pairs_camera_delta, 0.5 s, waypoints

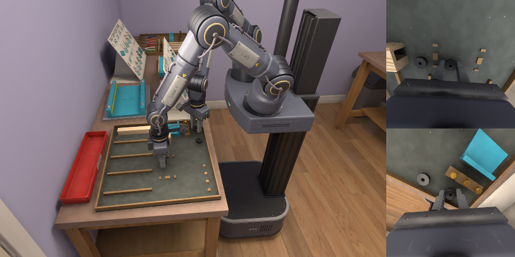R 15 -4 1104, 0 78 62, -68 -46 57, 28. L -118 126 950, 1 78 62, 14 62 -78, 28. Base. Camera 713, 0 -78 -62

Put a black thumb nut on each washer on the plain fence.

R: position x=-7 y=-67 z=-52 rotation rx=+0.0 ry=-0.8 rz=-0.6 grip=-8 | L: position x=+0 y=+0 z=+0 rotation rx=-0.1 ry=-0.1 rz=+0.1 grip=-8 | base forward=+0 left=+0 turn_left=+0.0
